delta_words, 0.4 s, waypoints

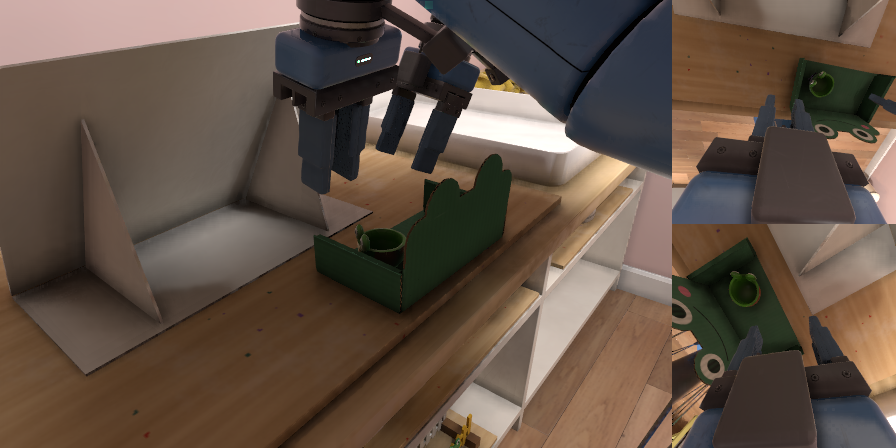R 79 214 603, -37 91 -18, -48 -2 88, 68. L -12 163 423, -12 98 18, 71 -4 71, 26. Base. Camera 333, -2 46 89, 100 4 0

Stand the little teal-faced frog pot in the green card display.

R left 36 down 14 away 139 tipaway 1 cw 24 tipleft 3 L right 0 B500500500
